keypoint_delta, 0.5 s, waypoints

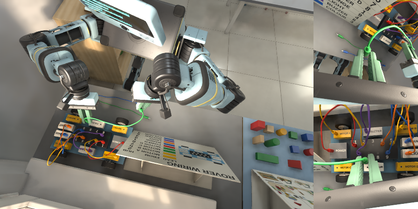R -251 645 201, -1 87 -50, -100 1 4, 12. L -30 544 223, -34 94 -7, -93 -35 -12, 12. Base. Camera 1565, 4 92 39, 100 -5 0

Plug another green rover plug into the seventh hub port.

R500582477488501500511500499 L506602504524503464504491452 B500500500
